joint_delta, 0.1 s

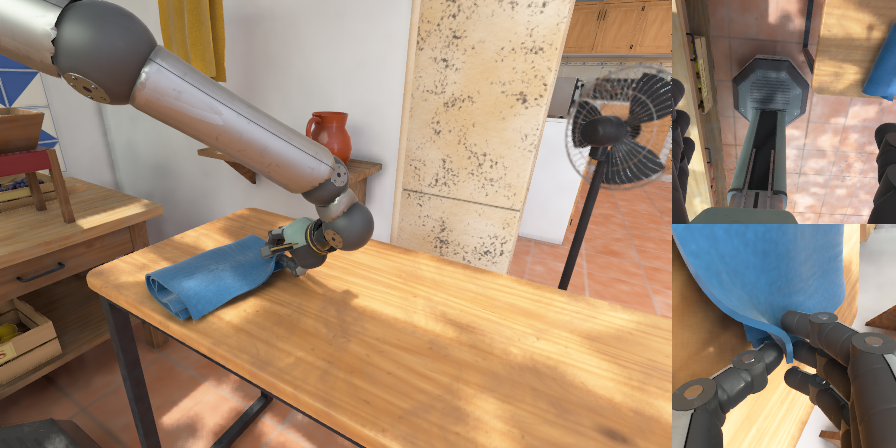R joints 57 57 -103 30 -32 79 21, 515 -517 814, 28 78 -56, 18 53 83, 4, tips 0 -10 144, 23 7 145, 0 12 147, -23 6 145. L joints 151 -8 -122 76 -69 68 -101, 482 -64 1307, 0 0 -100, 0 -100 0, 126, tips 0 76 145, 23 -74 147, 0 -74 147, -23 -74 147. Torso joints 777. Camera 18 -933 1154, 79 47 -39, 52 -86 2

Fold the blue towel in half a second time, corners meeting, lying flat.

R504505502510494494497512t500491501i500508501m500504499r500509502
